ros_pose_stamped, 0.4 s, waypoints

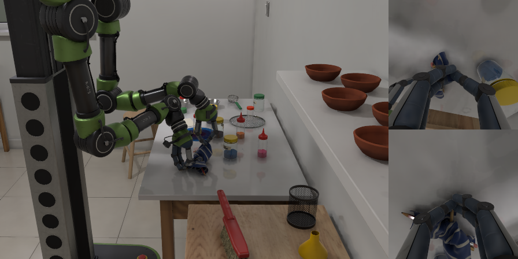R 358 48 17, 0 0 -100, -75 66 0, 0, tips 0 -3 144, 12 7 146, -12 6 147. L 441 166 70, 1 -15 -99, 97 25 -3, 0, tips 0 4 142, 12 -3 144, -12 -6 145. Base. Camera 507 -1347 728, -7 93 -37, 100 7 -1
right_pose: {position: {x: 0.3576, y: 0.0479, z: 0.0165}, orientation: {x: -0.414, y: 0.910, z: 0.001, w: 0.002}}
right_gripper: {position: 0.0000}
right_thumb: {thumb_x: 0.0000, thumb_y: -0.0031, thumb_z: 0.1440}
right_index: {index_x: 0.0115, index_y: 0.0066, index_z: 0.1462}
right_middle: {middle_x: -0.0115, middle_y: 0.0056, middle_z: 0.1465}
left_pose: {position: {x: 0.4414, y: 0.1659, z: 0.0704}, orientation: {x: 0.610, y: 0.789, z: -0.055, w: 0.048}}
left_gripper: {position: 0.0000}
left_thumb: {thumb_x: 0.0000, thumb_y: 0.0039, thumb_z: 0.1422}
left_index: {index_x: 0.0115, index_y: -0.0031, index_z: 0.1439}
left_middle: {middle_x: -0.0115, middle_y: -0.0056, middle_z: 0.1452}
base: {forward: 0.0000, left: 0.0000, turn_left: 0.000}

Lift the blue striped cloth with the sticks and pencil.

right_pose: {position: {x: 0.3575, y: 0.0473, z: 0.0132}, orientation: {x: -0.413, y: 0.911, z: 0.000, w: 0.000}}
right_thumb: {thumb_x: 0.0000, thumb_y: 0.0023, thumb_z: 0.1415}
right_index: {index_x: 0.0115, index_y: 0.0014, index_z: 0.1441}
right_middle: {middle_x: -0.0115, middle_y: -0.0005, middle_z: 0.1443}
left_pose: {position: {x: 0.4466, y: 0.1763, z: 0.0664}, orientation: {x: 0.610, y: 0.789, z: -0.053, w: 0.048}}
left_thumb: {thumb_x: 0.0000, thumb_y: -0.0012, thumb_z: 0.1399}
left_index: {index_x: 0.0115, index_y: 0.0002, index_z: 0.1426}
left_middle: {middle_x: -0.0115, middle_y: 0.0011, middle_z: 0.1423}
base: {forward: 0.0000, left: -0.0001, turn_left: 0.000}
